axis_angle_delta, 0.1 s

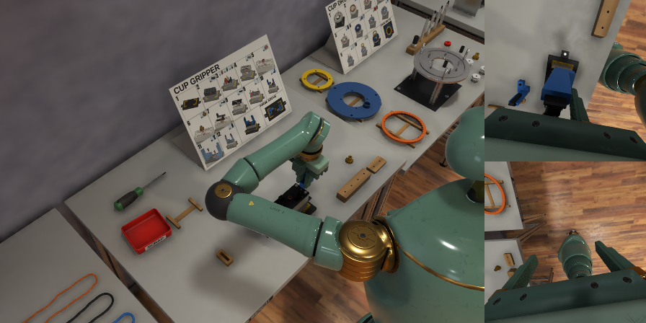R 330 -359 233, -1 0 -100, -77 -64 0, 110. L 405 224 153, 0 0 -100, -87 -50 0, 17. Base. Camera -325 598 1184, 62 -17 -76, -26 -97 0

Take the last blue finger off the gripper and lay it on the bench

right position: 0.0 0.0 0.0
left position: 2.4 -3.0 0.1; rotation: 0.17 -0.98 -0.15 0.1; gripper: 0.0
base: 0.0 0.0 0.0
